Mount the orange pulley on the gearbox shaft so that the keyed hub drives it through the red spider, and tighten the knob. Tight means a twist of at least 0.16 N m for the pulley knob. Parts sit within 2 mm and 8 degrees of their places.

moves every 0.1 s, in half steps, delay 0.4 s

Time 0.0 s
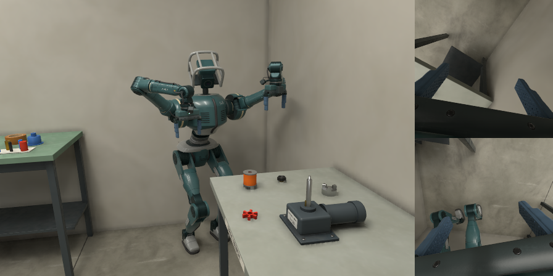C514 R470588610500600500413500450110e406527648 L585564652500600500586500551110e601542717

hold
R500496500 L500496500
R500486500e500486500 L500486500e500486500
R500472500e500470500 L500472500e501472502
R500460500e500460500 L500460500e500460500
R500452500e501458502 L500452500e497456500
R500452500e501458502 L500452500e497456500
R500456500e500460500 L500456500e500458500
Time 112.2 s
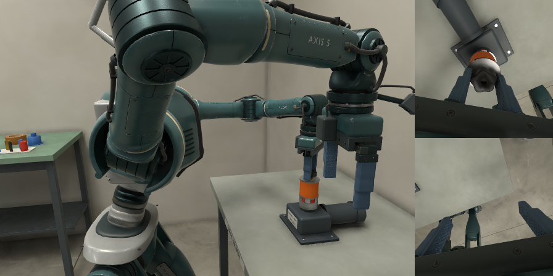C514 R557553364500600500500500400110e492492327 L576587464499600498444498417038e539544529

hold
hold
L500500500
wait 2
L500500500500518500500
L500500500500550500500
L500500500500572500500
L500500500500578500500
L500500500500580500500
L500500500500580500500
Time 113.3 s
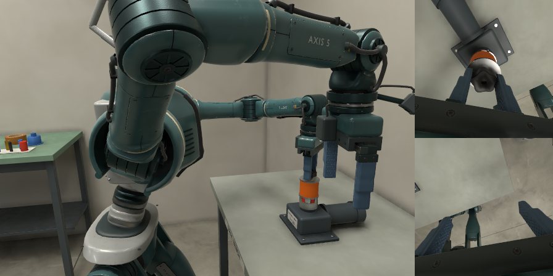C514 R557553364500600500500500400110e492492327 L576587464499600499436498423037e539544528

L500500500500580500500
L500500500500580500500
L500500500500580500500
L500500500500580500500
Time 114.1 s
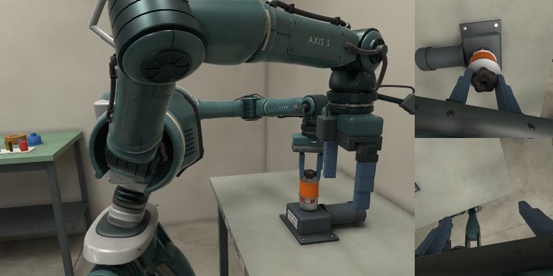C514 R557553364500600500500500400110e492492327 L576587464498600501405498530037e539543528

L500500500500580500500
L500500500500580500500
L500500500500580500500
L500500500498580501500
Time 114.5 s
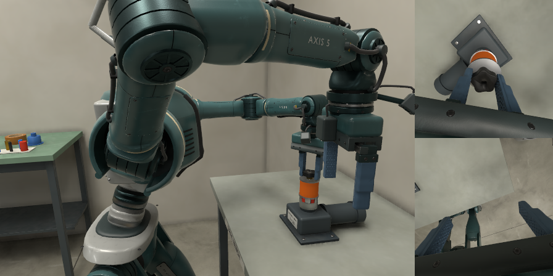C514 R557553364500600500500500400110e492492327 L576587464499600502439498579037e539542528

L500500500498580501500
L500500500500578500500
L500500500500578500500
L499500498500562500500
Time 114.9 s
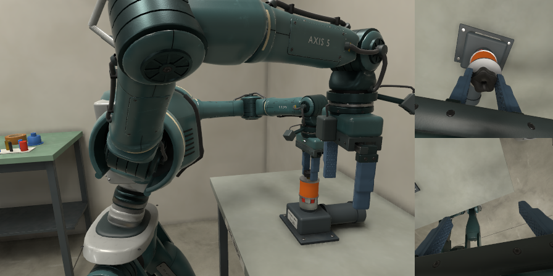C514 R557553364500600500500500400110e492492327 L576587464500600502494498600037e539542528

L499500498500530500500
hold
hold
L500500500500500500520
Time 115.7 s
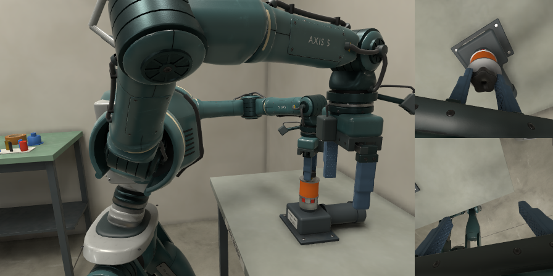C514 R557553364500600500500500400110e492492327 L576587464501600502556498583037e539542528

hold
L500500500498500501500
hold
L499500498497500502500
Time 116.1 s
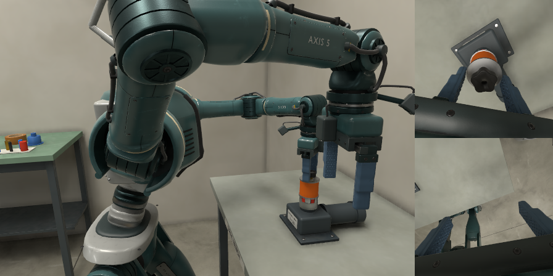C514 R557553364500600500500500400110e492492327 L576587464501600502556498583057e539542528

hold
hold
L498500501500492500500
L500500503500450500500
L501500502500406500500
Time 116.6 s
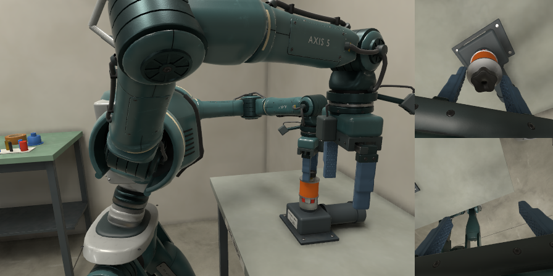C514 R557553364500600500500500400110e492492327 L576587464500600500556500583057e539542529

L500500500501384502500
L500500500501380502500
L502500499502380499500
L503500500502380499500
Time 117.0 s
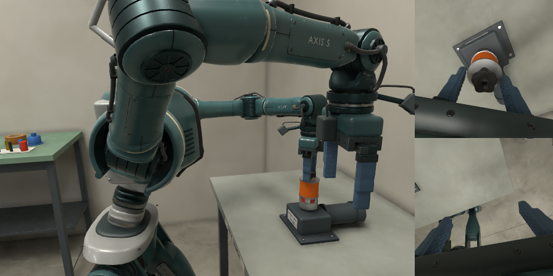C514 R557553364500600500500500400110e492492327 L575587464500600500533501594057e539542529

L500500500500380500500
L500500500500380500500
L500500500500380500500
L500500500500380500500
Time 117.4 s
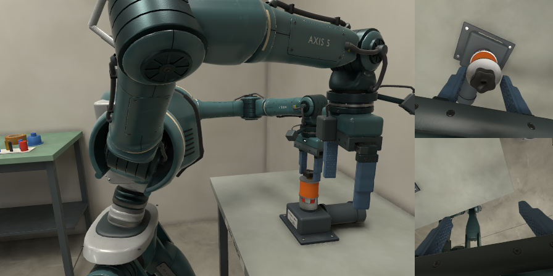C514 R557553364500600500500500400110e492492327 L576587464500600500447500585057e539543528

L500500500500380500500
L500500500500380500500
L499500498500380500500
L499500498500388500500
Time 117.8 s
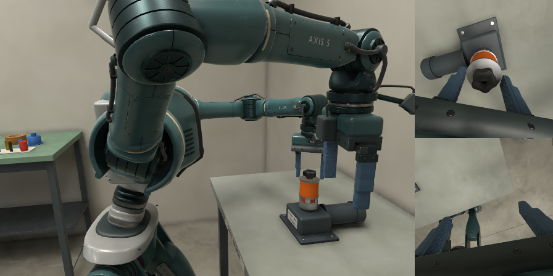C514 R557553364500600500500500400110e492492327 L576587464499600500401500512057e539544528

L500500500500430500500
hold
L500500500500496500500
hold
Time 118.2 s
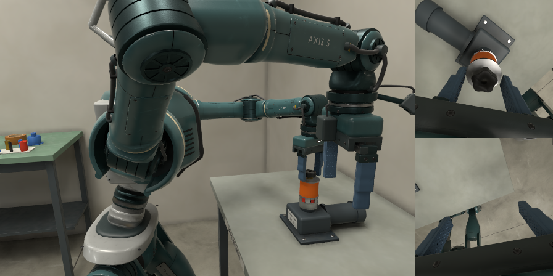C514 R557553364500600500500500400110e492492327 L576587464500600499429499430057e539545528

hold
L500500500500502500494
hold
L500500500500500500494
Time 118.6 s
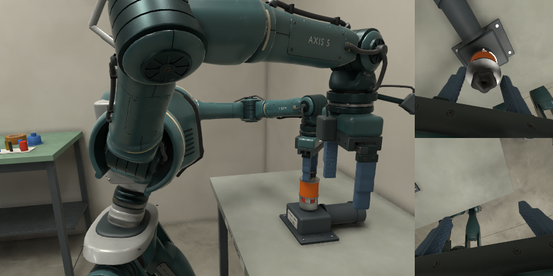C514 R557553364500600500500500400110e492492327 L576587464500600499445499417057e539545528

L500500500500500500494
L500500500500500500494
L500500500500500500494
L500500500500500500494
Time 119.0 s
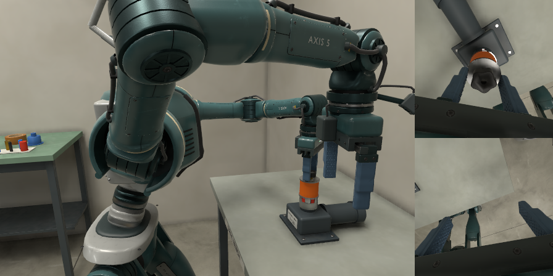C514 R557553364500600500500500400110e492492327 L576587464500600499444499417048e539545528

L500500500500500500494
hold
hold
L500500500500500500494
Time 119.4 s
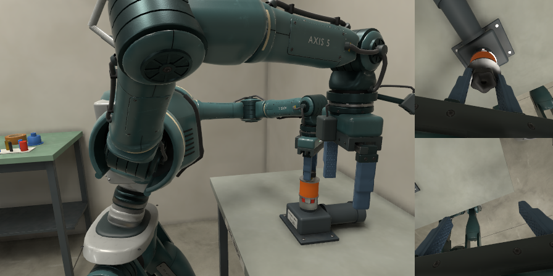C514 R557553364500600500500500400110e492492327 L576587464500600499444499417038e539545528

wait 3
L500500500500518500500
L500500500500550500500
L500500500500572500500
L500500500500578500500
L500500500500580500500
L500500500500580500500
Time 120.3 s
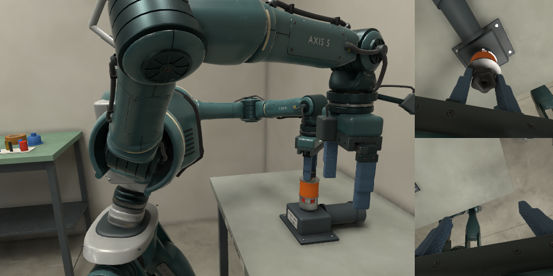C514 R557553364500600500500500400110e492492327 L576587464500600499436499423037e539545528

L500500500500580500500
L500500500500580500500
L500500500500580500500
L500500500500580500500
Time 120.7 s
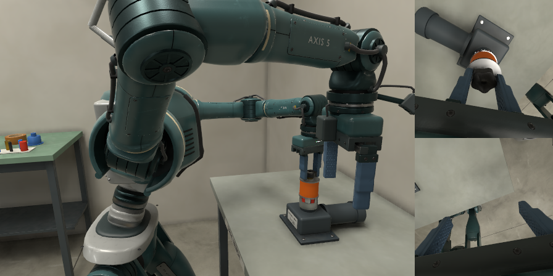C514 R557553364500600500500500400110e492492327 L576587464499600500404499471037e539544528

L500500500500580500500
L500500500500580500500
L500500500500580500500
L500500500500486500500
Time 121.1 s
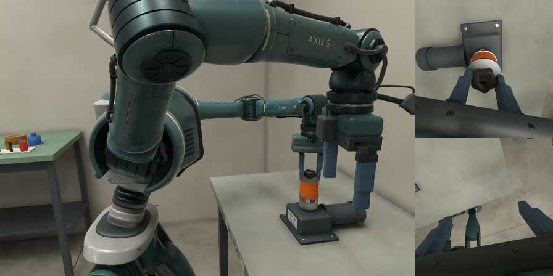C514 R557553364500600500500500400110e492492327 L576587464499600500405499530037e539543528

hold
hold
hold
hold
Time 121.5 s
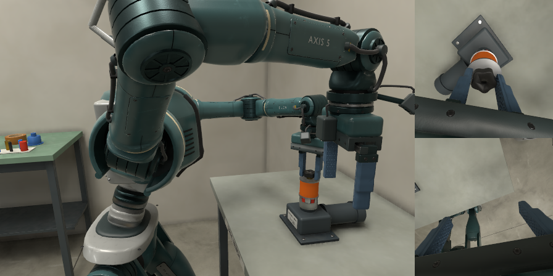C514 R557553364500600500500500400110e492492327 L576587464500600500432499573037e539543528

L500500500500500500520
hold
hold
hold
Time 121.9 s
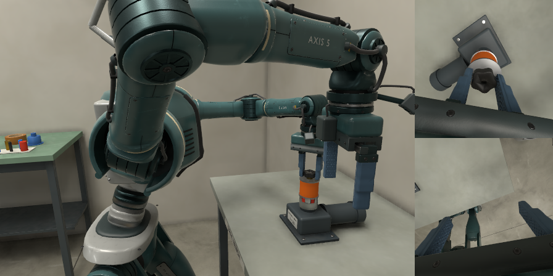C514 R557553364500600500500500400110e492492327 L576587464499600500419499558037e539543528

hold
hold
L500500500500474500500
L500500500500430500500
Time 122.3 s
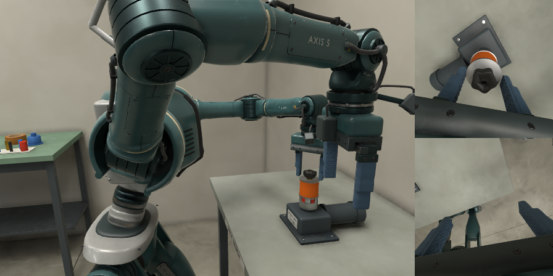C514 R557553364500600500500500400110e492492327 L576587464499600500419499558057e539543528

L500500500500400500500
L500500500500390500500
L500500500500388500500
L499500498500414500500
L500500500500458500500
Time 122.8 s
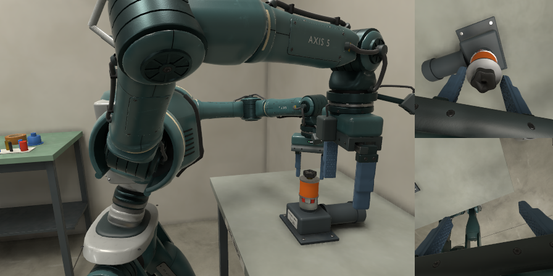C514 R557553364500600500500500400110e492492327 L576587464499600500402499518057e539544528

L500500500
hold
hold
hold
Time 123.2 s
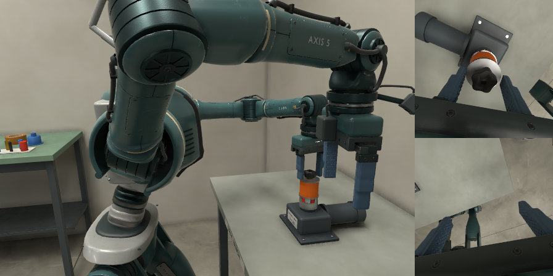C514 R557553364500600500500500400110e492492327 L576587464499600500409499459057e539544528

L500500500500500500494
hold
hold
L500500500500500500494
hold
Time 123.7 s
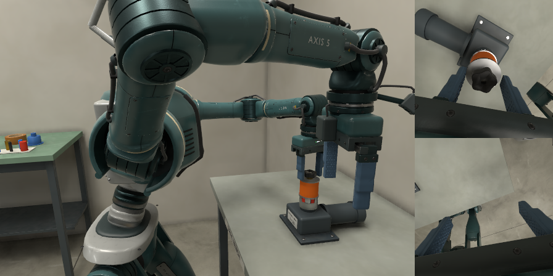C514 R557553364500600500500500400110e492492327 L576587464499600500409499459055e539544528

L500500500500500500494
hold
L500500500500500500494
hold
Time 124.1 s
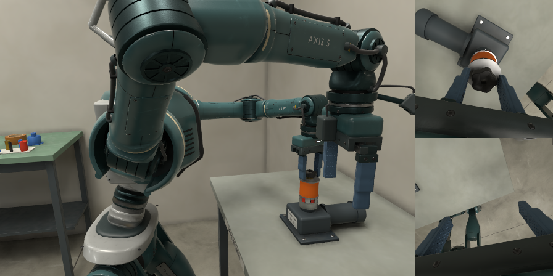C514 R557553364500600500500500400110e492492327 L576587464499600500409499459045e539544528

hold
L500500500500500500494
hold
hold
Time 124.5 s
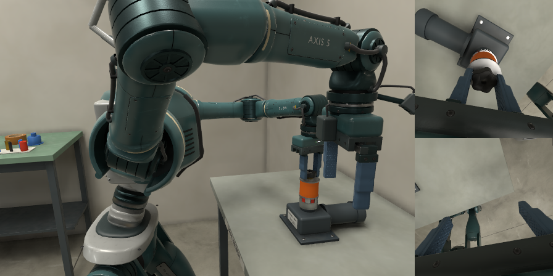C514 R557553364500600500500500400110e492492327 L576587464499600500409499459036e539544528

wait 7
L500500500500504500500
L500500500500514500500
L500500500500520500500
L500500500500520500500
L500500500500514500500
L500500500500510500500
L500500500500508500504
L500500500500510500500
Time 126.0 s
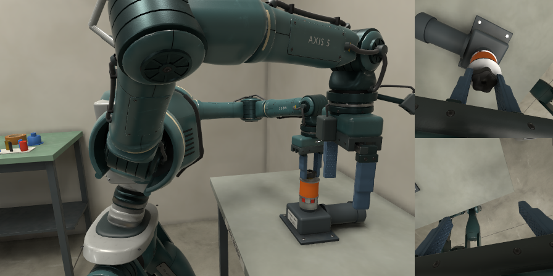C514 R557553364500600500500500400110e492492327 L576587464499600500405499468036e539544528

L500500500500510500500
L500500500500496500500
hold
hold
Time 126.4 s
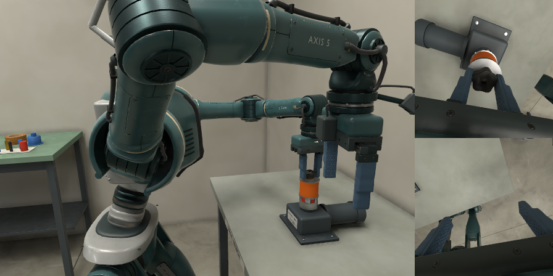C514 R557553364500600500500500400110e492492327 L576587464499600500403499474036e539544528

hold
hold
L500500500500498500521
hold
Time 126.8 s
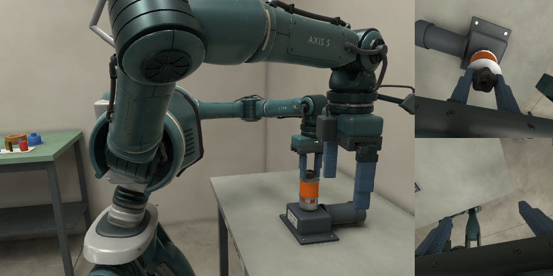C514 R557553364500600500500500400110e492492327 L576587464499600500403499474036e539544528

hold
hold
hold
hold
hold
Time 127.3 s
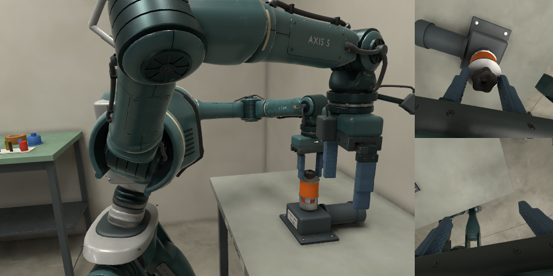C514 R557553364500600500500500400110e492492327 L576587464499600500404499474056e539544528

L500490500
L500478500
L500464500
Re500500500 L500454500e502464499
L501442502e500450500
L501432504e497438500
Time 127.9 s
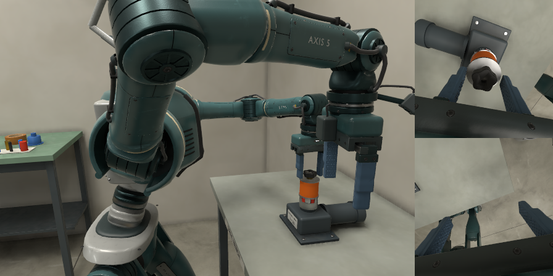C514 R557553364500600500500500400110e492492327 L576585464499600500404499473057e539543528

L500428510e494438502
L501428517e489440506
L502430526e484440512
L505440536e481448517
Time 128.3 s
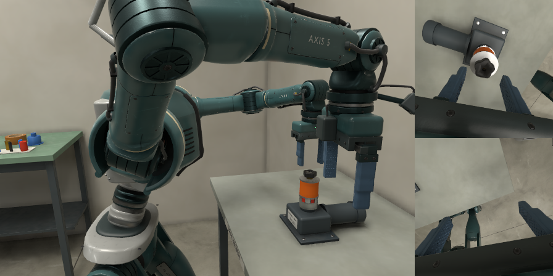C514 R557553364500600500500500400110e492492327 L576573464499600500404499473057e539533528

L506454538e482458516
L505466536e483472518
L503476530e487482515
L501484522e489484511
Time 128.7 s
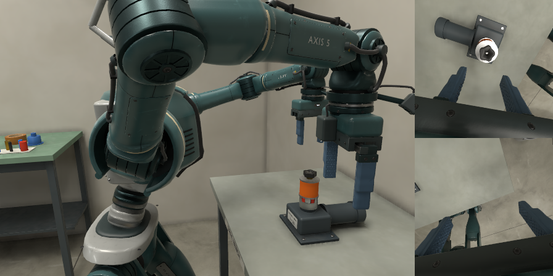C514 R557553364500600500500500400110e492492327 L576558470500600500404499473057e536521530

L501492512
hold
hold
hold
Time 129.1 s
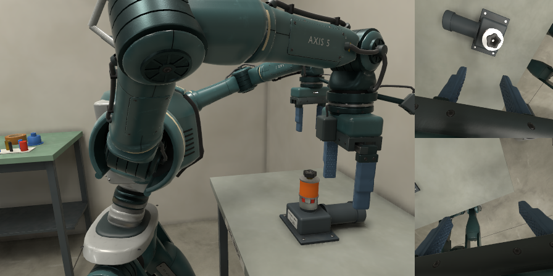C514 R557553364500600500500500400110e492492327 L577553476499600500404499473057e532516534

hold
hold
hold
hold
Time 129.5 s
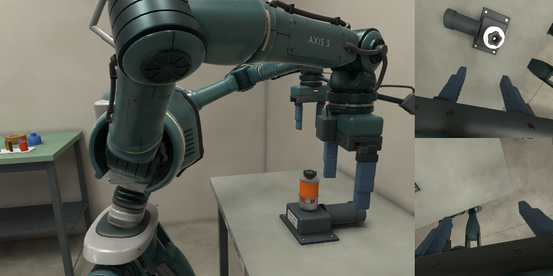C514 R557553364500600500500500400110e492492327 L577552477499600500404499473057e532515534

hold
hold
hold
hold
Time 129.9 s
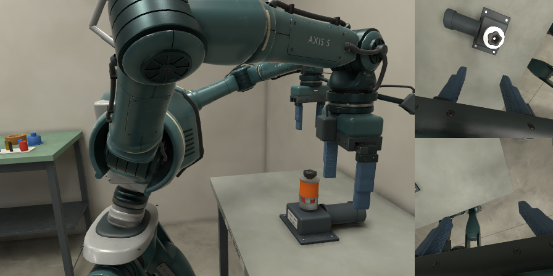C514 R557553364500600500500500400110e492492327 L577552477499600500404499473057e532515534

done
